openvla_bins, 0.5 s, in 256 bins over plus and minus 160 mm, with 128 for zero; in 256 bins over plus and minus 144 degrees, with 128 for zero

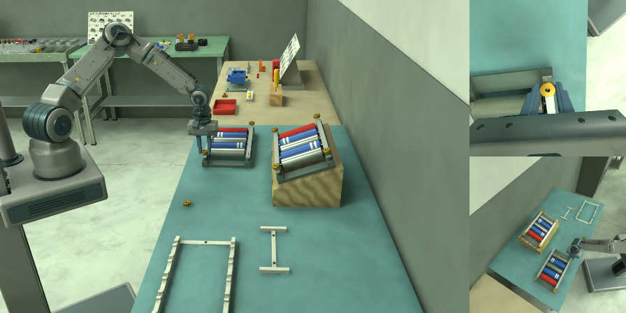R -118 -25 1628, 3 89 46, -99 -3 11, 25. Base. Camera 1637, -3 -89 -46

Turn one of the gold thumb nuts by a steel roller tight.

128 128 128 128 149 139 83 128 128 128
